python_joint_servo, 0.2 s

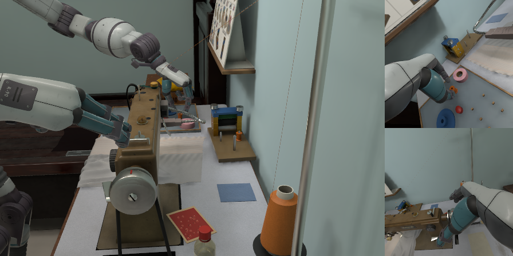R joints 11 31 32 112 71 -84 21, 551 -452 306, 12 70 -71, 98 -18 0, 119, tips 21 -14 152, 30 130 154, 6 130 155. L joints 37 52 -48 102 34 -47 30, 662 273 61, 7 -2 -100, -96 27 -7, 14, tips 21 -34 154, 23 -83 155, 9 -54 93. Torso joints 556. Base. Camera 751 -984 547, -3 91 -41, 100 3 -2
right.servo_j([0.192, 0.549, 0.559, 1.951, 1.243, -1.470, 0.369])
right.gripper.move(0.119)
right.move_thumb(0.021, -0.014, 0.152)
right.move_index(0.030, 0.130, 0.154)
right.move_middle(0.006, 0.130, 0.155)
left.servo_j([0.639, 0.909, -0.834, 1.779, 0.601, -0.821, 0.530])
left.gripper.move(0.014)
left.move_thumb(0.021, -0.034, 0.154)
left.move_index(0.023, -0.083, 0.155)
left.move_middle(0.009, -0.054, 0.093)
torso.move(0.556)
base.move(0.000, 0.000, 0.000)

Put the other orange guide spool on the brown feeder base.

right.move_thumb(0.021, -0.013, 0.152)
left.servo_j([0.635, 0.912, -0.833, 1.780, 0.602, -0.819, 0.533])
left.move_middle(0.008, -0.054, 0.093)
